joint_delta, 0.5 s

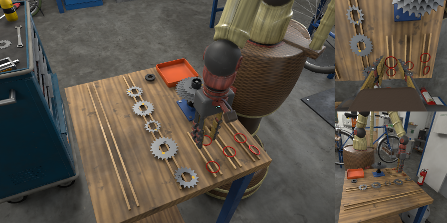R joints -15 18 34 92 0 35 127, 566 142 73, 1 0 -100, -93 37 -1, 40. Torso joints 255. Base. Camera 1000 391 668, -51 -48 -71, -71 71 3

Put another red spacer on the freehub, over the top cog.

R561364491609500541439494 B500500500
